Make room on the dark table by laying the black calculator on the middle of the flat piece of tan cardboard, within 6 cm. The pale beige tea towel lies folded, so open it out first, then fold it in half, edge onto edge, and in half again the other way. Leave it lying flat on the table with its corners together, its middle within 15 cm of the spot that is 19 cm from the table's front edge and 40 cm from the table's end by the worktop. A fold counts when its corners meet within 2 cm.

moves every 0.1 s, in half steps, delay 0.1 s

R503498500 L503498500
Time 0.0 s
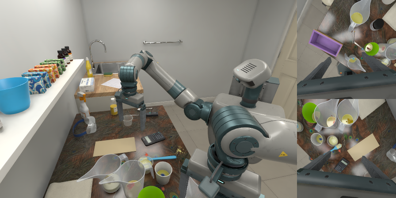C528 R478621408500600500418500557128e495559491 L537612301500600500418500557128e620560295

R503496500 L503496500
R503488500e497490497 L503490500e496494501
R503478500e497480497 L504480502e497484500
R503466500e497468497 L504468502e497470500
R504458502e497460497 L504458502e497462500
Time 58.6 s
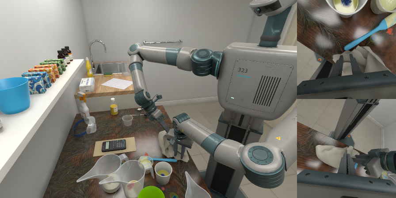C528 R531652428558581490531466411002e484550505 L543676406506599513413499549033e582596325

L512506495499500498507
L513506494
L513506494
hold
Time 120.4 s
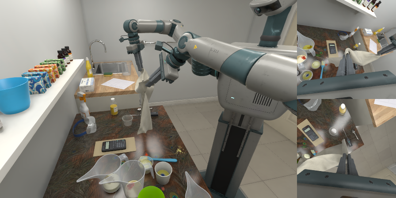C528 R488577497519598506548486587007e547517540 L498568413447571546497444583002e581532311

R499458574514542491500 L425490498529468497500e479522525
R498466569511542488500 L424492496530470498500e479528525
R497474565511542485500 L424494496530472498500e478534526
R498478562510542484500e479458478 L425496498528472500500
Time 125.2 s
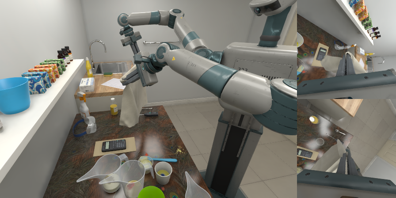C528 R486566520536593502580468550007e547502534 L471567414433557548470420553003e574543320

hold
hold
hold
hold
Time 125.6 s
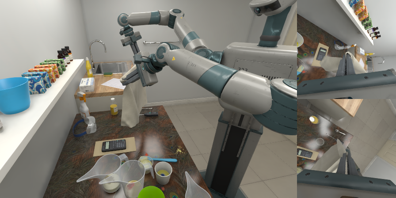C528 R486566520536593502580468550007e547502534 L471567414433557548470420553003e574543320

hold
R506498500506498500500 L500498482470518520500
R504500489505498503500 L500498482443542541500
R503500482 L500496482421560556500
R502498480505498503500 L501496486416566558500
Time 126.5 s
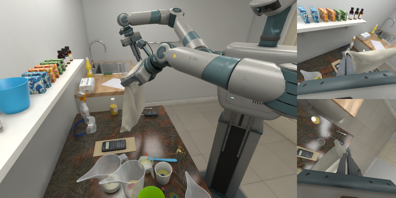C528 R486566516534594505580468550007e546500533 L471567412432557547536469588002e576533319

L504496499416570558500
L504498499417570557500
L504498499417570557500e502466512
L504498499417570557500
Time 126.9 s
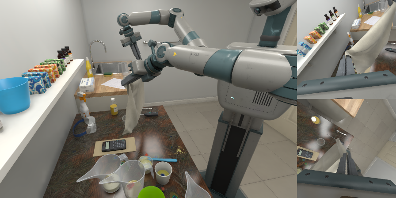C528 R486567516534594505580468550007e546500533 L471567412433557547572536559002e577527320

L504498499416570558500
L504498499417570560500
L504498499417570560500
L503498497416570558500e502476512
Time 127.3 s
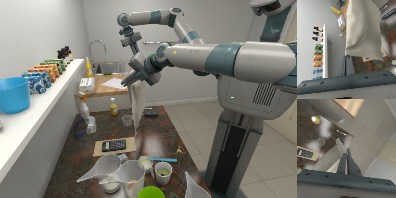C528 R486567516534594505580468550007e546500533 L471567412433557547564576499002e578522321

L503496497416570558500
L503496497416568558500
L504498499417570557500
L506498500417570557500e499484511
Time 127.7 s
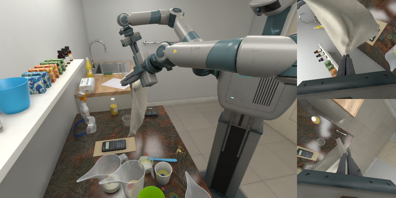C528 R486567516534594505580468550007e546500533 L471567412433557547529579446002e578519322

L504498499417570557500
L503498500417570560500
L504498499417570560500
L504498499421566556500
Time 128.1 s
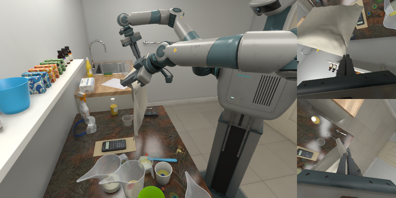C528 R486567516534594505580468550007e546500533 L471567412433557547470536412002e579516323

L504496499444546539500
L503498500471524519500
hold
hold
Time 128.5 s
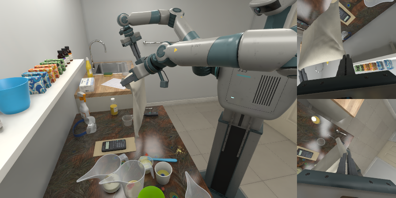C528 R486567516534594505580468550007e546500533 L471567412433557547443500418002e579515323

L504496499
hold
hold
hold
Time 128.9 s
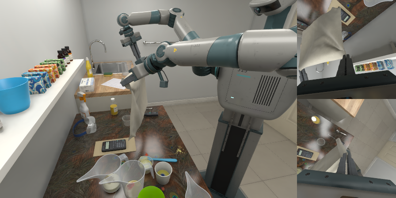C528 R486567516534594505580468550007e546500533 L471567412433557547443500418002e579515323

hold
hold
hold
hold
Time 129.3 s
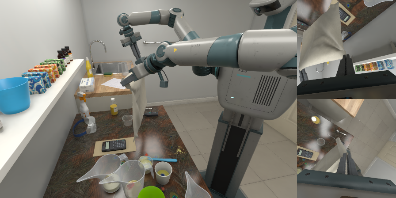C528 R486567516534594505580468550007e546500533 L471567412433557547443500418002e579515323

hold
hold
hold
hold
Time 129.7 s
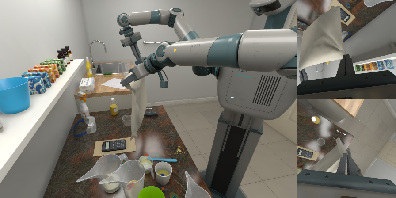C528 R486567516534594505580468550007e546500533 L471567412433557547443500418002e579515323

hold
hold
hold
hold
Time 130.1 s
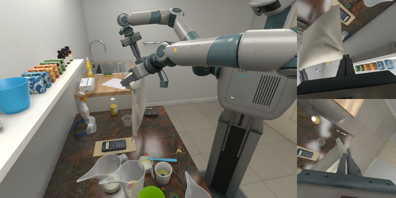C528 R486567516534594505580468550007e546500533 L471567412433557547443500418002e579515323

hold
R500512497501504504500 L494514487500500503500
R495528494502506509500 L487530475502500506500e495528491
R491540489503508513500 L480544464502500509500
R491544489504508515500 L478548458502500509500
R492544491504508515500 L478548458502500509500
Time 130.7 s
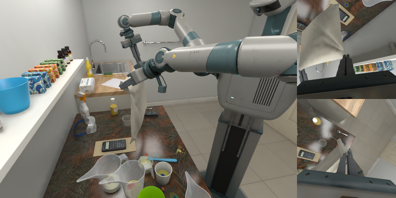C528 R485570515532595504582470549007e547502534 L469570410432556548442499418002e578519322

R496546495503508513500 L482550460502500509500
R502550499505508509500 L490554464500498506500
R511558504507506505500 L499560467496498501500
R522564508511504501500 L511566473492498496500
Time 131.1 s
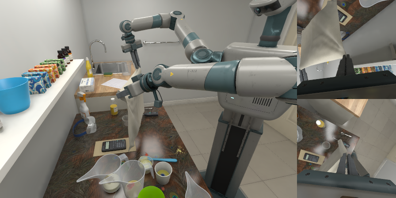C528 R483578512524597504586477545007e548505535 L466578406430551550441498420003e578528318

R535570510513502497500e498516507 L523570478489498493500
R550572513518504493500e497512505 L540574482487498490500
R565574516519504489500 L552576485486500486500
R578576518521504485500 L566578489485502482500
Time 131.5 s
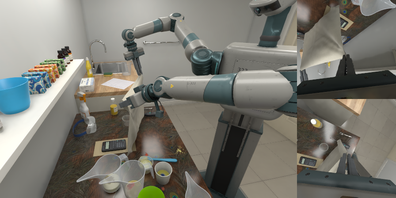C528 R487591511525597507588474541007e549508537 L469592404433554550439497421003e577533317

R586578519521504485500 L575580489483504480500
R589578519523504483500 L579580491482504479500
R592578519523504483500e482508500 L580580490482504479500
R592578519523504483500e473512499 L580578490482504479500
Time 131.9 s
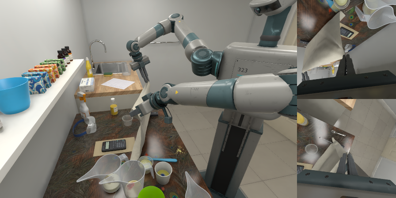C528 R498603512532594515586465536007e548508537 L480603406440563549435498424003e578533316

R592578519523504483500e467518499 L582580491480504480500
R592578519523504483500e458518496 L582580491480504480500
R591578518523504483500e453522497 L582580491480504480500
R591578515518504485500e451530497 L581578487480506480500
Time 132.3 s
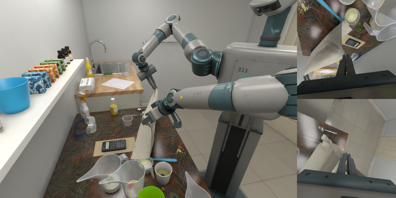C528 R515619514542587524583452529007e544511537 L495619407452575546431500427003e578533316

R590576511514506486500e455536499 L582578483482510481500e496520501
R590576508506508485500e467542504 L581576479483514486500e502540487
R589578503500512487500e478546508 L583576477484518490500e506544482
R589578501496514485500e486550512 L583576474484520493500
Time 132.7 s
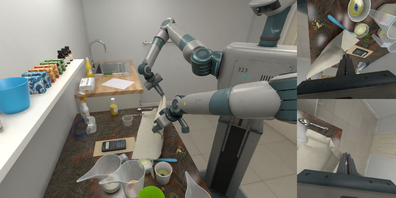C528 R529633514551582527579443523007e538516537 L509632407463583543426502433003e577537316

R588578499494514487500e489554512 L582576473484522493500
R588578499494514487500 L581576471484522493500
R585578499493514488500 L579574470484522493500
R586578496491514486500e493562511 L579574470484522493500e499526496
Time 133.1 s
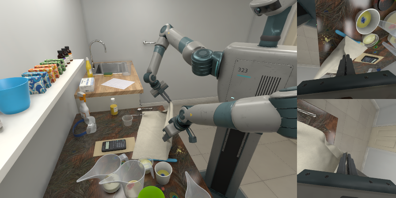C528 R544647512559579517577439519007e536525540 L523645405472586542417501444003e578543314

R581574497493514488500e499564511 L576572470484520493500e507548486
R572566499492510491500e503558510 L566562473486516493500e511550485
R559554502492508494500e519550513 L552550475490510495500
R549548506492506496500e579570528 L540542476492506496500
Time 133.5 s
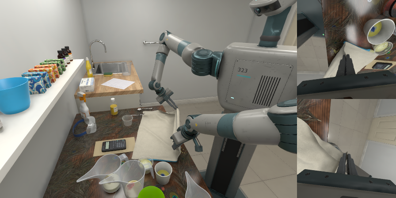C528 R555659510565576507574435517007e537536542 L535656403480589540411501454003e579551311

R548552504490506498500 L539540478493502495500
R552556503486506499500e692630532 L539542481495500494500
R544544505489502499500e655610516 L530532480
R529526504e598576504
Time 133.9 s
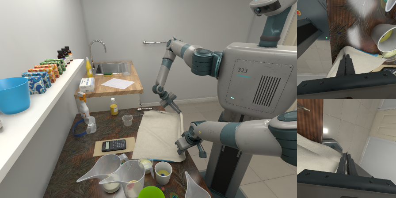C528 R563668508566575498574435519007e554550547 L542664401485590540409503458003e581556309

hold
R503502510
hold
hold
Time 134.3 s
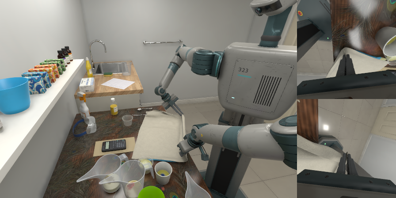C528 R567672507566575493574436521007e567559547 L545667401486590540409505458003e582558309

R507498512
R500490513507498499500e482490500 L495492488494498502500
R480466514516498500500e436454499 L479470494497494505500
R456438516526496499500 L462448498499490508500
